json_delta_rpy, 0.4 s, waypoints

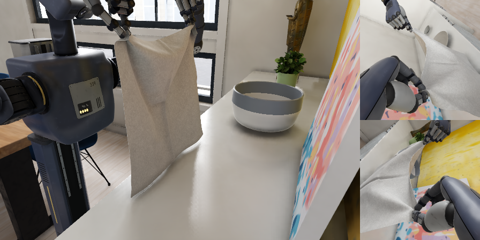R 426 -153 394, 43 14 -89, 8 98 19, 0, tips 15 41 123, 17 55 124, 7 45 63, -10 43 56, -22 41 51. L 420 163 393, 40 -18 -90, 1 98 -19, 0, tips 15 -40 123, 17 -54 124, 6 -45 63, -10 -43 56, -22 -42 51. Camera 757 -540 428, -43 81 -41, 88 47 1

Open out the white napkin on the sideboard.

{"right": {"position": {"x": -59.2, "y": -0.7, "z": 34.3}, "rotation": {"roll": 0.5, "pitch": -3.2, "yaw": 3.6}, "grip": 0.01, "thumb": {"thumb_x": 1.0, "thumb_y": 4.8, "thumb_z": -1.5}, "index": {"index_x": 0.8, "index_y": -4.6, "index_z": -1.4}, "middle": {"middle_x": 0.0, "middle_y": 0.0, "middle_z": -0.2}, "ring": {"ring_x": -0.3, "ring_y": 0.1, "ring_z": 0.3}, "little": {"little_x": 0.3, "little_y": 0.0, "little_z": -0.1}}, "left": {"position": {"x": -55.5, "y": -0.2, "z": 35.1}, "rotation": {"roll": -0.9, "pitch": -3.6, "yaw": 1.1}, "thumb": {"thumb_x": 0.9, "thumb_y": -5.2, "thumb_z": -1.8}, "index": {"index_x": 0.7, "index_y": 4.1, "index_z": -1.4}, "middle": {"middle_x": 0.0, "middle_y": 0.1, "middle_z": 0.3}, "ring": {"ring_x": -0.1, "ring_y": -0.2, "ring_z": -0.1}, "little": {"little_x": 0.4, "little_y": 0.5, "little_z": 0.5}}}
